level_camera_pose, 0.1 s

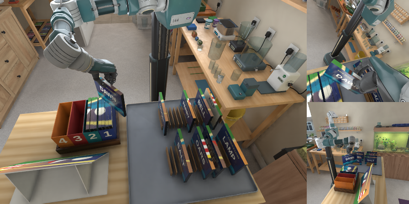R -180 441 478, 3 100 -1, 68 -1 73, 9, tips 15 34 124, 24 58 125, 7 58 125, -10 43 56, -22 42 51. Base. Camera 757, 1 76 65, 100 -1 0
R455610370503600499568499573009t500500500i500500500m500500500r500500500l500500500 B500500500

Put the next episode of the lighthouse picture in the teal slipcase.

R448610368502600497586500551000t501515495i498493498m499492496
